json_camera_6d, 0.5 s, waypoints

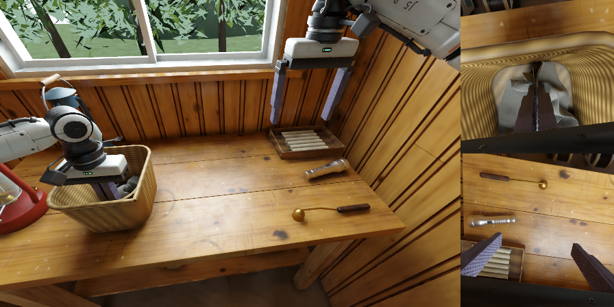R 178 -95 450, 0 76 64, -99 9 -10, 128. L -321 152 500, -2 81 59, -99 6 -13, 4. Camera 468, 0 -76 -65
{"right": {"position": [0.178, -0.095, 0.450], "rotation": [0.133, 0.639, -0.757, -0.991, 0.085, -0.102], "gripper": 0.128}, "left": {"position": [-0.321, 0.152, 0.500], "rotation": [0.139, 0.585, -0.799, -0.990, 0.063, -0.127], "gripper": 0.004}}

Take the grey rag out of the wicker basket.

{"right": {"position": [0.178, -0.133, 0.418], "rotation": [0.133, 0.640, -0.757, -0.991, 0.085, -0.102], "gripper": 0.128}, "left": {"position": [-0.321, 0.113, 0.467], "rotation": [0.140, 0.586, -0.798, -0.990, 0.062, -0.128], "gripper": 0.000}}
